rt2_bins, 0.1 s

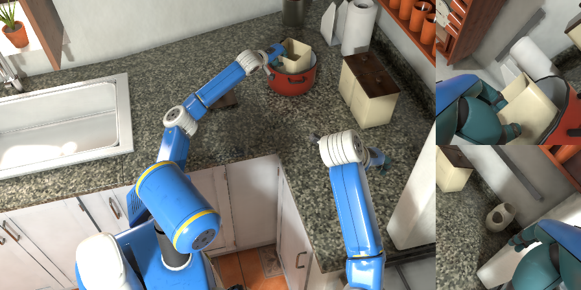R 543 -81 317, 0 0 -100, 100 0 0, 96, tips 15 -12 123, 21 106 124, 4 106 125. L 732 594 138, 46 19 -87, -79 -36 -50, 0, tips 16 -41 122, 21 -56 124, 5 -57 124. Base. Camera 33 -492 1188, 21 61 -77, 90 -44 -10

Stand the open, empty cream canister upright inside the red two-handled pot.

0 128 128 128 128 128 128 0 128 128 128 128 128 128 128 128 128 128 128 136 128 128 128 241 128 128 128 128 128 128 128 128 128 128 128 128
